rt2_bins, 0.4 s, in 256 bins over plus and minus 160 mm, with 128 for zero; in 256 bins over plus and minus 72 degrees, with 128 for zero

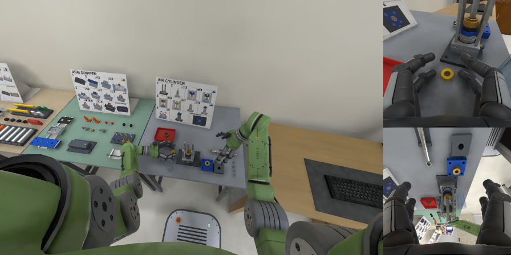R 457 -88 179, 0 41 -91, -100 0 0, 126, tips 18 -74 147, 18 74 147, -18 74 147, -18 -74 147. L 480 184 27, 29 -89 -34, -95 -31 0, 44, tips 18 30 147, 18 -30 147, -18 -29 147, -18 30 146. Base. Camera 105 11 826, 58 8 -81, 14 -99 0

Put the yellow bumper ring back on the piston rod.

0 128 128 128 128 128 128 0 128 128 128 128 128 128 128 128 128 128 128 128 128 128 128 128 128 128 109 128 139 128 128 116 128 128 139 128 128 117 128 128 128 128
